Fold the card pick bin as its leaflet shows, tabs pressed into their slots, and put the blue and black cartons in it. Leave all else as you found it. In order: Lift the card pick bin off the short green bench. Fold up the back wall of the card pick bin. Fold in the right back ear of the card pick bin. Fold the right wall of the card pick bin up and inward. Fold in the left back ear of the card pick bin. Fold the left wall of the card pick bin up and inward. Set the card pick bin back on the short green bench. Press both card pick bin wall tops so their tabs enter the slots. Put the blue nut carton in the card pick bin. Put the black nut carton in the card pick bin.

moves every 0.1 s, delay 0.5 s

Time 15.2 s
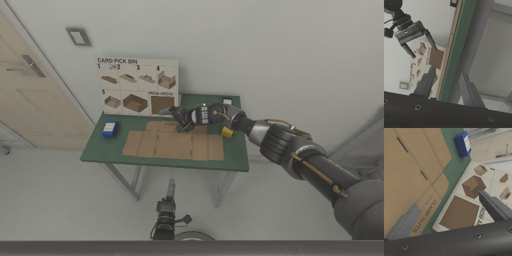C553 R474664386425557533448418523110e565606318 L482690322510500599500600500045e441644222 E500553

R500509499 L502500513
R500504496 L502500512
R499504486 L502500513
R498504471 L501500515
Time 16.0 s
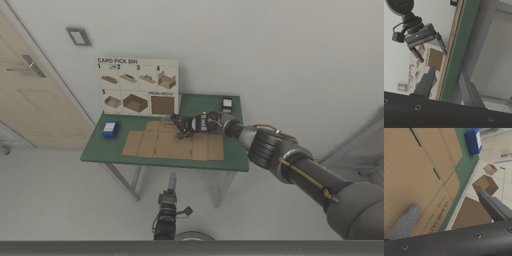C553 R474677385425556534448417522109e558609315 L483690331510500599500600500045e443645229 E500553

R498504468 L501501511
R499504480
hold
hold
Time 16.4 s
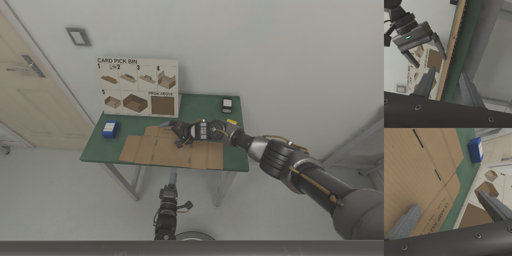C553 R473676372425556534448417522109e571618308 L483690337510500599500600500045e444646233 E500553

hold
L500500500500499500460
L500500500500499500460
L500500500500500500460
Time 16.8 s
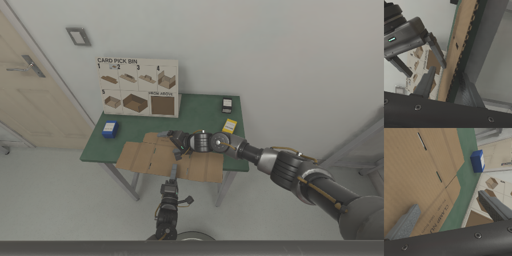C553 R472677363425556534448417522109e575621304 L484690340510500599500600500045e445646236 E500553

L499500500500500500468
hold
hold
R500501498
R500491498
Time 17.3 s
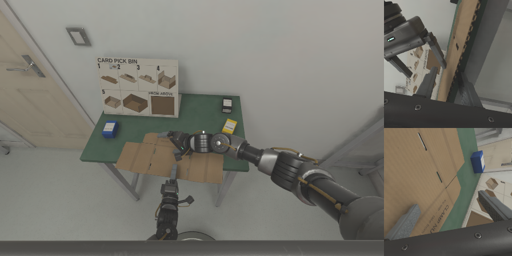C553 R472677363425556534448417522109e575621304 L484690340510500600500600500018e446645235 E500553

R500478498 L500498501500500500500
R500462500e513488511 L500490501e491501499
R500455501 L500483500
R500467500 L500484499
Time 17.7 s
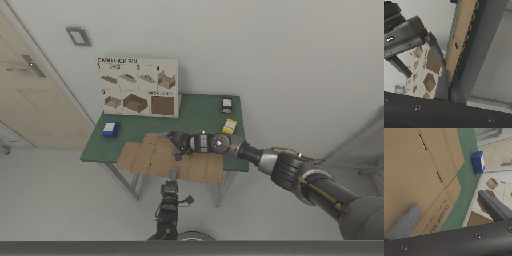C553 R472677362425556534448417522109e575621304 L484690340510500600500600500003e446646235 E500553

R500484499
R500498499500499500500
hold
hold
